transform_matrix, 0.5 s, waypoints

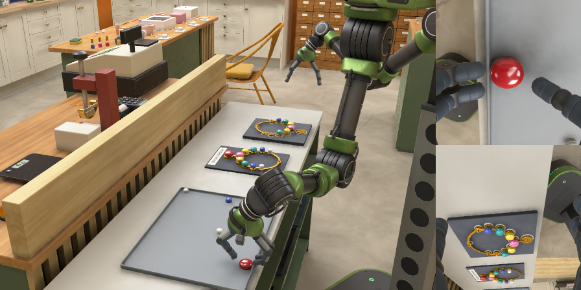R 700 -230 992, -14 22 -97, -84 -54 0, 126, tips 0 -75 146, 12 74 147, -12 74 147. L 24 711 840, -2 -1 -100, 84 54 -2, 44, tips 0 31 130, 12 -30 131, -12 -30 131. Base. Camera -712 1380 1608, 72 -57 -41, -62 -79 0
right matrix: 0.524 -0.840 -0.143 0.700 -0.812 -0.543 0.216 -0.230 -0.259 0.003 -0.966 0.992; gripper: 0.126; thumb: 0.000 -0.075 0.146; index: 0.012 0.074 0.147; middle: -0.012 0.074 0.147
left matrix: -0.544 0.839 -0.019 0.024 0.839 0.544 -0.013 0.711 -0.001 -0.023 -1.000 0.840; gripper: 0.044; thumb: 0.000 0.031 0.130; index: 0.012 -0.030 0.131; middle: -0.012 -0.030 0.131
base: 0.000 0.000 0.000

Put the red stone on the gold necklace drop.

right matrix: 0.524 -0.840 -0.143 0.700 -0.811 -0.543 0.217 -0.230 -0.260 0.002 -0.966 0.992
left matrix: -0.544 0.839 -0.019 0.021 0.839 0.544 -0.014 0.710 -0.002 -0.024 -1.000 0.832; gripper: 0.045; thumb: 0.000 0.032 0.130; index: 0.012 -0.032 0.131; middle: -0.012 -0.031 0.131
